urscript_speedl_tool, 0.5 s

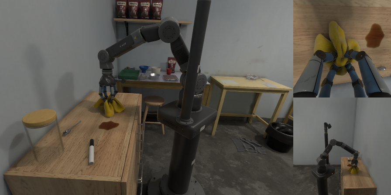R -216 374 822, 1 99 -13, -74 -8 -66, 20, tips 0 -19 145, 18 -1 147, 0 17 147, -13 -1 146. Camera 1258, 2 39 92, 100 -4 0

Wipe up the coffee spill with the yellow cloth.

speedl(in_tool([0.118, 0.090, 0.106, 0.00, 0.00, 0.00]), a=5)
rq_move(246)
set_thumb([0.000, 0.000, 0.000])
set_index([0.000, 0.000, 0.000])
set_middle([0.000, 0.000, 0.000])
set_ring([0.000, 0.000, 0.000])
